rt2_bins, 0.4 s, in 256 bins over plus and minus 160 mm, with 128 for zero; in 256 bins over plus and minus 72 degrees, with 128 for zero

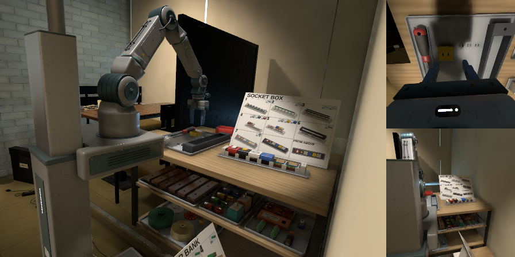R 555 40 87, 0 -1 -100, 12 -99 1, 58. Base. Camera -367 -729 323, 74 64 -22, 66 -75 5

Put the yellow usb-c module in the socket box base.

0 131 137 107 129 128 124 120 128 128 128
